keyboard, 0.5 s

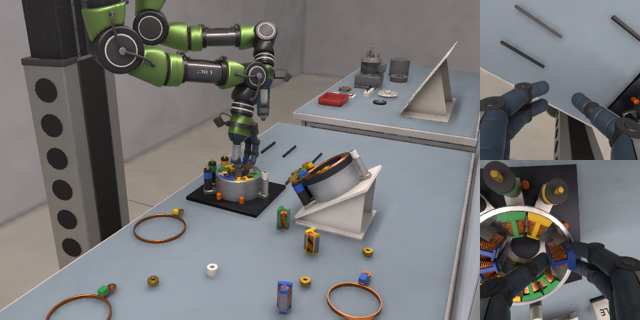R 16 485 1150, 11 97 23, 47 -25 85, 21, tips 0 -19 145, 12 20 146, -12 19 146. L 73 414 1381, 0 100 0, -2 0 -100, 26, tips 0 22 146, 12 -21 147, -12 -21 147. Base. Camera 1365, 0 38 92, 100 0 0

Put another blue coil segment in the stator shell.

R> x13 thumb 0 -20 9 index 0 16 6 middle 0 16 6 L> x1
